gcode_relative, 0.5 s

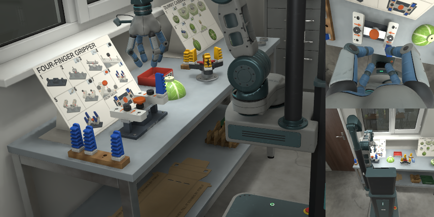R 427 151 237, -1 -1 -100, -59 -81 2, 50, tips 0 -35 157, 34 0 157, 0 35 157, -35 0 157. Base. Camera -302 1475 706, 43 -81 -40, -90 -43 -9

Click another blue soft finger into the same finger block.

G91 G1 X33.3 Y117.8 Z-25.7 A0.3 B-0.2 C31.8 S50.4
